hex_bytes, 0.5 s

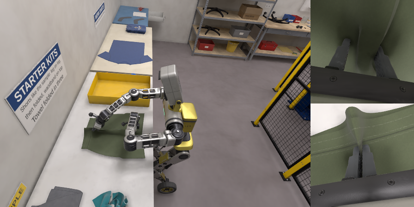R -379 1157 866, -50 87 -1, -1 1 100, 4. L -57 1194 878, 0 100 -4, -1 4 100, 43. Base. Camera 2010, 7 68 73, 99 -11 0

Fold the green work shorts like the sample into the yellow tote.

800800800800800800FC97FE7BD8038227F9803B86800800800
